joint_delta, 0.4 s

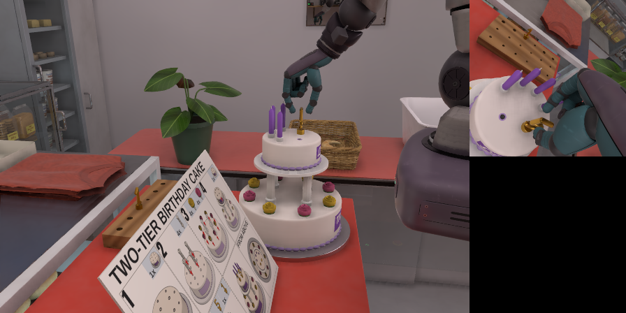R joints 38 11 -4 124 58 33 -99, 401 -181 308, -1 -3 -100, 99 17 -2, 11, tips 15 28 124, 15 66 125, 7 44 72, -10 41 65, -22 40 58. Torso joints 867. Base. Camera 107 727 539, 43 -83 -35, -89 -45 -2

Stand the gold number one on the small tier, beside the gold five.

R442489509443412499656501t500500500i500499500m500500501r500499501l500499502
